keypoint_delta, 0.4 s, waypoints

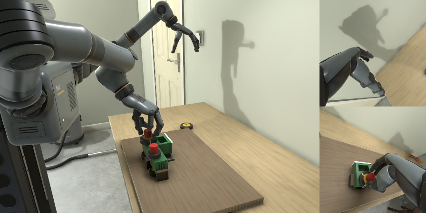R -56 312 685, -1 100 1, 96 1 -28, 33, tips 17 22 124, 26 72 125, 6 70 124, -13 40 63. L 121 98 1161, 0 100 1, -100 0 -7, 96, tips 17 13 122, 29 -106 123, 6 -107 125, -18 -107 121. Camera 428, -2 32 95, 100 5 0

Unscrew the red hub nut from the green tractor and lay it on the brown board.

R499500502532500536473499460t500500500i500499500m500500500r500500504 L500501501501499499501499499t500500500
